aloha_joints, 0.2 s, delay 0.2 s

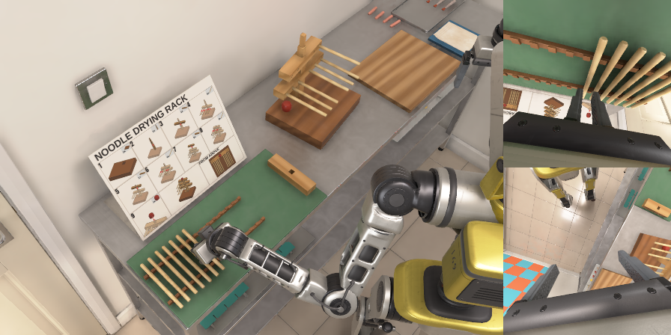R joints 117 5 -68 81 -64 115 -92, 340 29 445, 0 0 -100, 0 100 0, 110. L joints -31 10 93 106 47 -81 -21, 10 658 64, 33 47 -82, -82 57 0, 17. Torso joints 477. Base. Camera -570 426 1253, 58 10 -81, 17 -99 0
[-0.547, 0.172, 1.624, 1.856, 0.822, -1.415, -0.369, 0.15, 2.041, 0.079, -1.192, 1.418, -1.123, 2.012, -1.609, 1.00, 0.477, 0.000, 0.000, 0.000]

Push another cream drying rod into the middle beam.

[-0.539, 0.164, 1.612, 1.847, 0.811, -1.395, -0.376, 0.15, 2.041, 0.078, -1.192, 1.417, -1.123, 2.012, -1.609, 1.00, 0.477, 0.000, 0.000, 0.000]
